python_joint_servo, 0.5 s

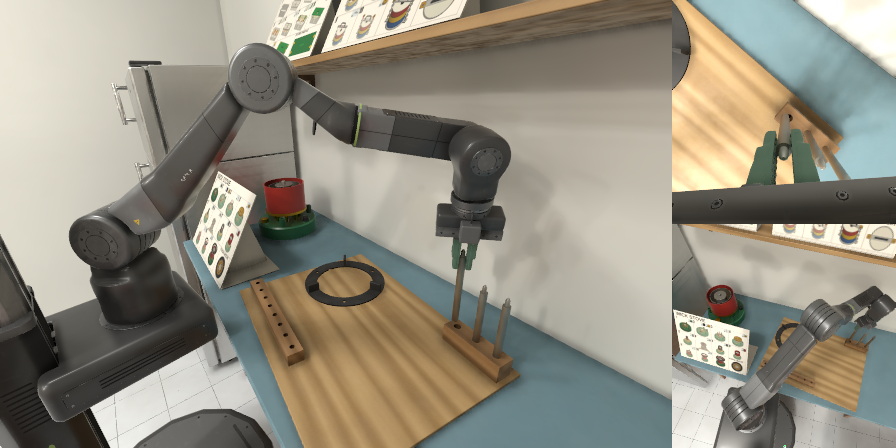R joints 45 58 42 10 77 -77, 531 -515 204, 16 8 -98, 49 -87 1, 13. Torso joints 500. Base. Camera -14 -732 520, 63 67 -39, 72 -70 -4
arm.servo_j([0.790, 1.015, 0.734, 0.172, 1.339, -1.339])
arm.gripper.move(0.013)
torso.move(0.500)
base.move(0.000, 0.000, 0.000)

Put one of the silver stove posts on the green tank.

arm.servo_j([0.657, 0.824, 1.060, 0.177, 1.196, -1.239])
arm.gripper.move(0.007)
